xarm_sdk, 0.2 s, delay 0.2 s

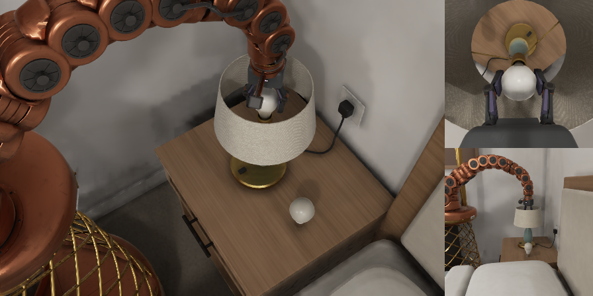R 520 421 269, 0 0 -100, -100 2 0, 57. Camera 615 -229 1129, -16 51 -85, 97 22 -5
arm.set_servo_cartesian([519.9, 420.6, 268.7, 179.9, 0.0, -91.1])
arm.set_gripper_position(506)

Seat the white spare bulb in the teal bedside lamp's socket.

arm.set_servo_cartesian([520.9, 419.8, 268.5, 179.9, 0.0, -143.5])
arm.set_gripper_position(466)
